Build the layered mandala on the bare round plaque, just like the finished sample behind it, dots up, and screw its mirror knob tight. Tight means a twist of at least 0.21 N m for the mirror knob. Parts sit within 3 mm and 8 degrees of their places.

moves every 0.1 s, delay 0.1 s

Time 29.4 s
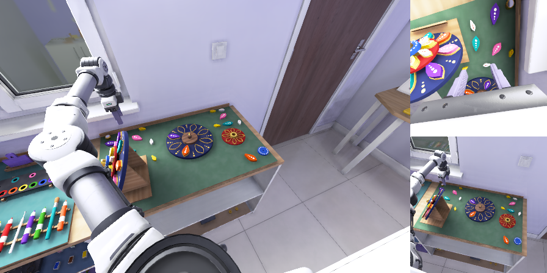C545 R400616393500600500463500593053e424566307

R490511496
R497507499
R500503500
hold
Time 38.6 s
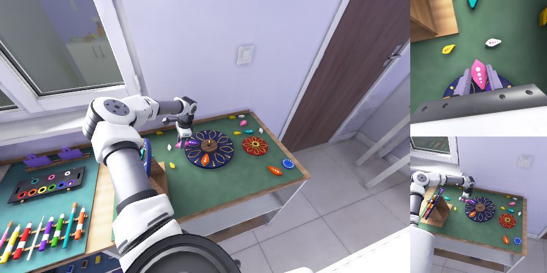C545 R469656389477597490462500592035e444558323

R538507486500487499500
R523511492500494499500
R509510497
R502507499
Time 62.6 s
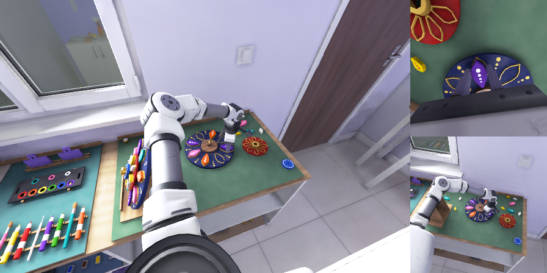C545 R529663391500600501477501403035e471562335

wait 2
R500502500499499501500
R499504499498498501500
R499505499
R499504500499499500500
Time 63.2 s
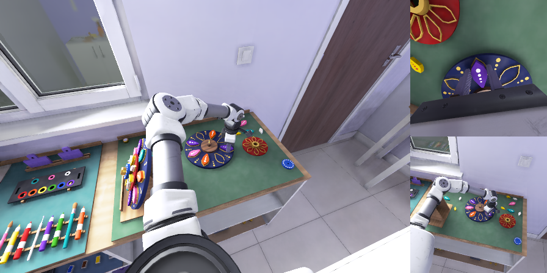C545 R529664390499600499478499402035e472563335

R500504501
R500504500
hold
hold
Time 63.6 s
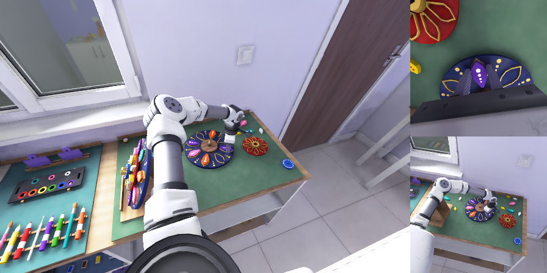C545 R529665390499600498479498402035e472564335

hold
R500500500500500500515
R500500500500500500506
hold
hold
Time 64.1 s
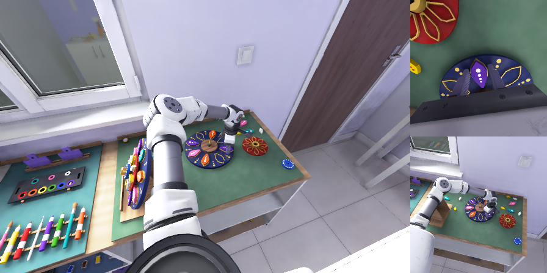C545 R529665390499600498479498402048e472564335

hold
hold
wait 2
R500488500
R497474499
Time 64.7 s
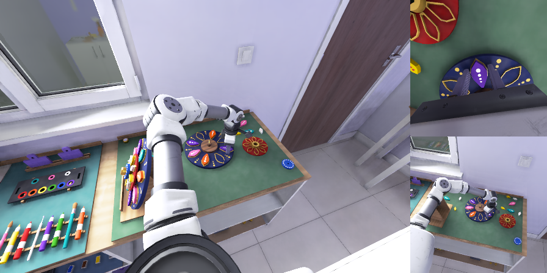C545 R529665390499600498479498402041e472564335

R484461496
R467460491
R449472486e453480478
R438487483e446491474
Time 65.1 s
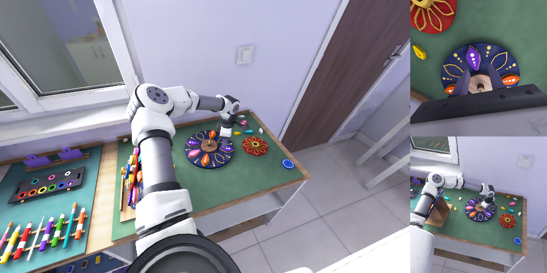C545 R520651388499600499479499402041e465555332

R433498482e447496472
R437500483e456493472
R450500485e464499476
R465500489e471508482
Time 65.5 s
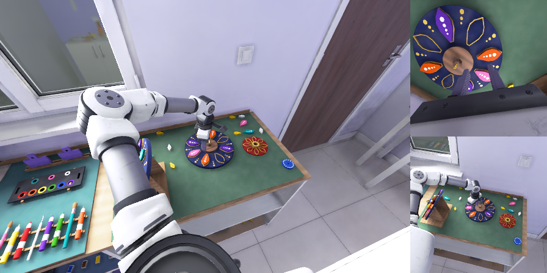C545 R495649381500600499479499402041e445551321

R482501494e483509490
R493501498
hold
hold
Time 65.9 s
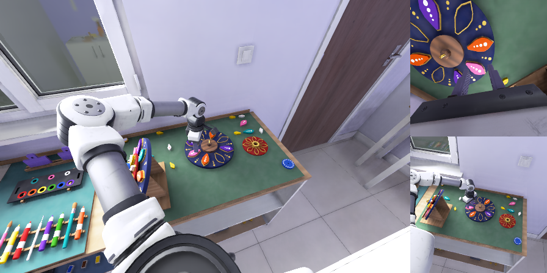C545 R489649379500600499478499402041e437553316

hold
B502502500
B508509500
B517519501
B526528501
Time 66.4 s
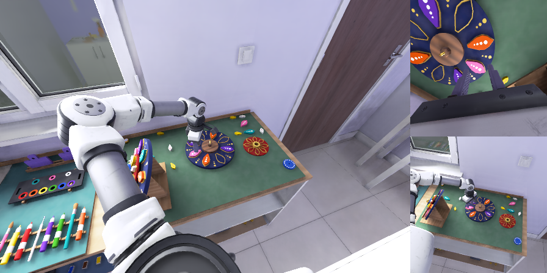C545 R488649380499600499479498402041e437553316

B532534502
B534537501
B533536501
B528531501
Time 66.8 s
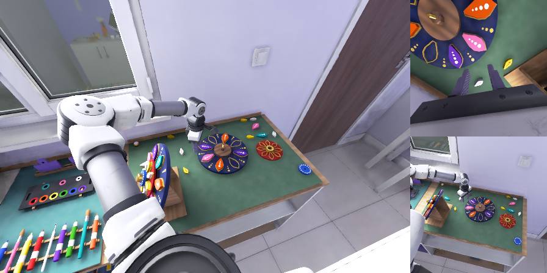C545 R489649379500600498479498402041e439553315

B521522501
B511512501
hold
hold
